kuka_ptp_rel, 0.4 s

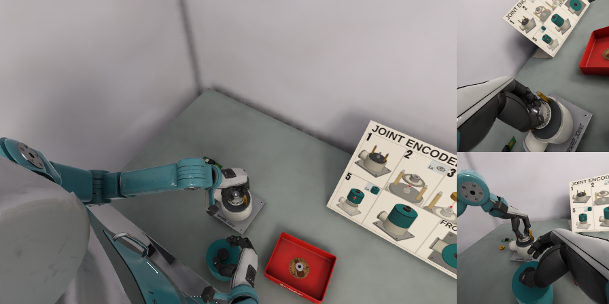R joints 12 36 -62 122 8 -34 83, 285 30 125, -14 77 -62, 98 18 0, 42, tips 15 19 124, 24 75 126, 7 75 125. L joints 11 23 -34 116 4 -79 37, 417 152 95, 0 0 -100, -100 6 0, 14, tips 15 -31 124, 24 -59 125, 6 -60 125. Torso joints 449. Base. Camera 189 -201 893, 31 50 -81, 79 -61 -7

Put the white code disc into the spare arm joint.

R: GRIP(93.4)
R: SET_thumb({thumb_x -0.2, thumb_y -22.5, thumb_z -0.8})
R: SET_index({index_x 0.1, index_y 20.5, index_z 0.3})
R: SET_middle({middle_x 0.1, middle_y 21.5, middle_z 0.2})
L: PTP_REL {A1 0.07, A2 0.01, A3 0.05, A4 0.20, A5 0.08, A6 -0.25, A7 -0.04}
L: GRIP(20.7)
L: SET_thumb({thumb_x 0.0, thumb_y 4.6, thumb_z 0.4})
L: SET_index({index_x 0.4, index_y -4.4, index_z -0.6})
L: SET_middle({middle_x 0.0, middle_y -4.8, middle_z 0.5})
